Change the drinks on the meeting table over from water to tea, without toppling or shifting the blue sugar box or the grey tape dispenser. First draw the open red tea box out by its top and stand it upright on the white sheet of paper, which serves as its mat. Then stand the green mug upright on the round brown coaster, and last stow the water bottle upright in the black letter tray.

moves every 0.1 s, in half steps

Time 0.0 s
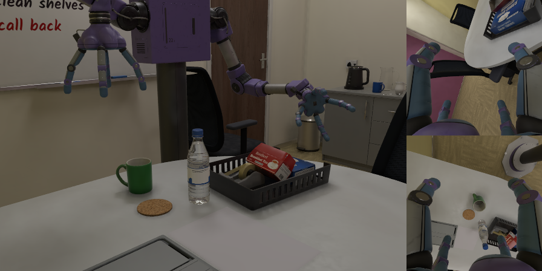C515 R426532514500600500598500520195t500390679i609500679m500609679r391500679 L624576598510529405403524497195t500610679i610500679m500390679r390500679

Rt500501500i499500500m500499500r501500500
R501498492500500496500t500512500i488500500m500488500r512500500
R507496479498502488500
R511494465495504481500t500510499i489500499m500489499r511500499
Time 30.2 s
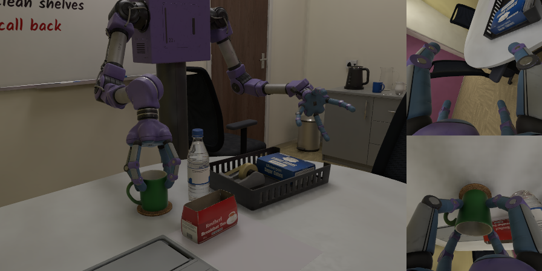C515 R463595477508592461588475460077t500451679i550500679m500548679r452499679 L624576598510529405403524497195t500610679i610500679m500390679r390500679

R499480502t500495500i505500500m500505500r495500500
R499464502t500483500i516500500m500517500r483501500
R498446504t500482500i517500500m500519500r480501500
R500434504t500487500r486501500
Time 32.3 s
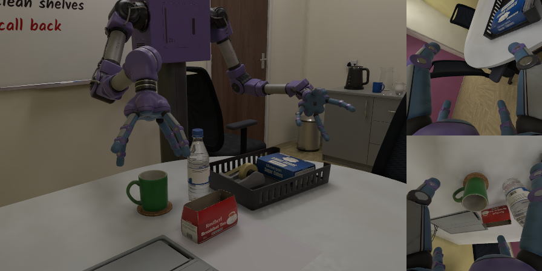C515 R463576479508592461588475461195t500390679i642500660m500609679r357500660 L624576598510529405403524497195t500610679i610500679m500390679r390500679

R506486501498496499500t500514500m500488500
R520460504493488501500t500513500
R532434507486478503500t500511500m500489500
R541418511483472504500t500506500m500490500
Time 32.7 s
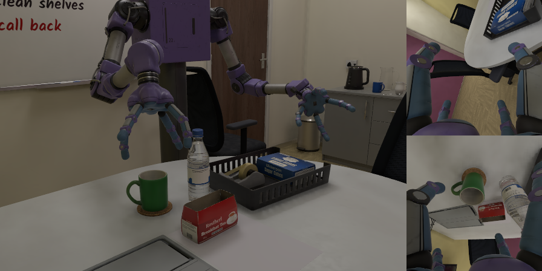C515 R466568479511590457592474470175t500403679i646500657m500597679r354500658 L624576598510529405403524497195t500610679i610500679m500390679r390500679

R543416512483470504500t500505500m500489500
R544422515485468504500t500505500m500489500
R543434516486468507500t500506500m500489500
R542446518488468508500t500507500m500489500
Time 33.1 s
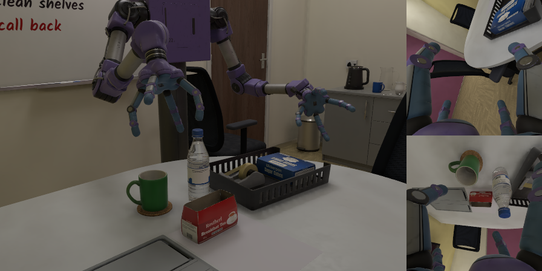C515 R475553482518585451596475491158t500409679i646500657m500586679r354500658 L624576598510529405403524497195t500610679i610500679m500390679r390500679

R541458522490466509500t500508500m500489500
R538470523493466512500t500508500m500489500
R535484524495468515500t500508500m500489500
R533494525497468516500t500508500m500488500
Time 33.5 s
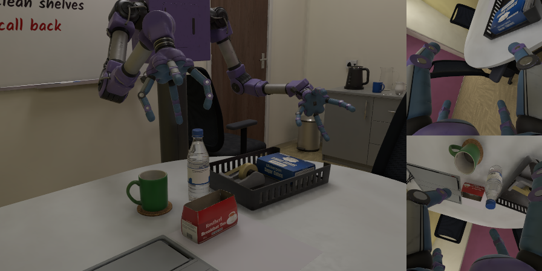C515 R484544487523584451597485520132t500420679i646500657m500571679r354500658 L624576598510529405403524497195t500610679i610500679m500390679r390500679

R529506528500468515500t500508500m500488500
R526514526500470515500t500508500m500488500
R522518525500476515500t500510500m500488500
R517518521501480513500t500511500m500487500
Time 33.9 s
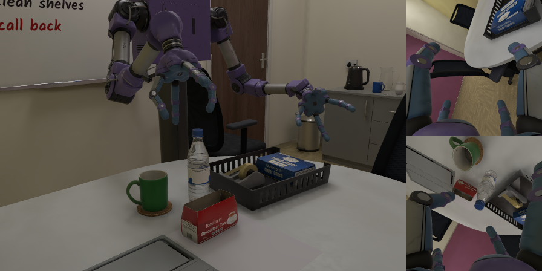C515 R490547493524586455591496541108t500430679i646500657m500557679r354500658 L624576598510529405403524497195t500610679i610500679m500390679r390500679

R511514514502486510500t500512500m500487500
Rt500512500m500487500
Rt500512500m500494500
R500500500t500513500m500494500
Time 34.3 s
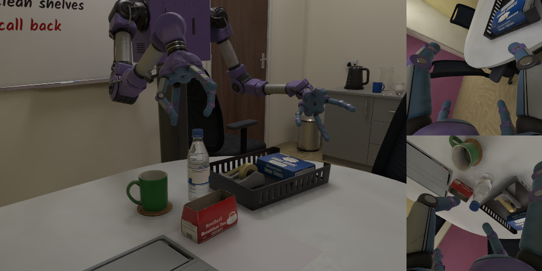C515 R491549495523588457589500546078t500445679i646500657m500543679r354500658 L624576598510529405403524497195t500610679i610500679m500390679r390500679

Rt500513500
Rt500502499i499500501m500496499
R500504500t500505498i496500503m500490497r503500503
R504518495t500510496i493500506m500482493r507500506
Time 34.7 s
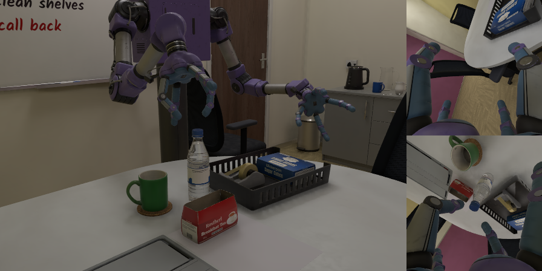C515 R491549495523588457589500546064t500454678i645500658m500538678r354500658 L624576598510529405403524497195t500610679i610500679m500390679r390500679

R507532490t500504500i501500499m500502500r500500499
R508540486t500501501r498500498
R508542486t500498503m500511504r495500496
R508542486t500500501
